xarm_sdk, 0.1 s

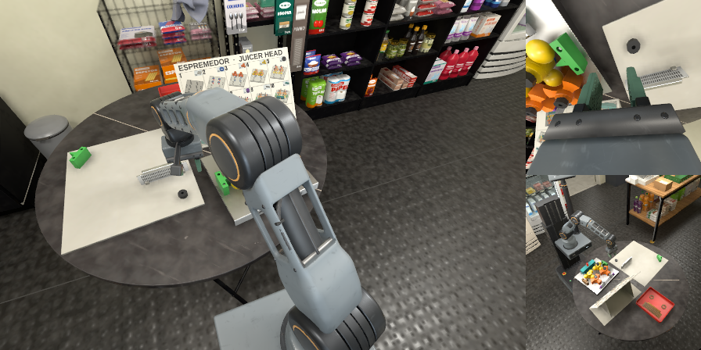R 554 166 136, 0 0 -100, 6 100 0, 40. Base. Head -20 49. Camera 14 139 665, 62 -23 -75, -34 -94 0
arm.set_servo_cartesian([553.6, 166.1, 135.5, -179.8, 0.2, 176.3])
arm.set_gripper_position(363)
base.move(0.0, 0.0, 0.0)
head.move(-20.0, 48.7)

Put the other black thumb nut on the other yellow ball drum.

arm.set_servo_cartesian([555.9, 182.9, 128.9, -179.8, 0.2, 185.3])
